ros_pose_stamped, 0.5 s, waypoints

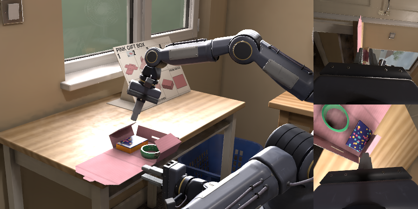R 691 6 94, 19 31 -93, 72 60 34, 0. L 473 212 33, 100 0 0, 0 0 100, 18. Base. Camera -176 1061 609, 56 -76 -32, -80 -60 3
right_pose: {position: {x: 0.6906, y: 0.0061, z: 0.0945}, orientation: {x: 0.406, y: 0.895, z: 0.183, w: 0.022}}
right_gripper: {position: 0.0000}
left_pose: {position: {x: 0.4729, y: 0.2122, z: 0.0332}, orientation: {x: 0.500, y: 0.501, z: 0.500, w: 0.498}}
left_gripper: {position: 0.0183}
base: {forward: 0.0000, left: 0.0000, turn_left: 0.000}

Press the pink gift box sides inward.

right_pose: {position: {x: 0.7129, y: 0.0189, z: 0.0895}, orientation: {x: 0.506, y: 0.835, z: 0.216, w: 0.027}}
right_gripper: {position: 0.0032}
left_pose: {position: {x: 0.4745, y: 0.1493, z: 0.0381}, orientation: {x: 0.501, y: 0.502, z: 0.499, w: 0.499}}
left_gripper: {position: 0.0124}
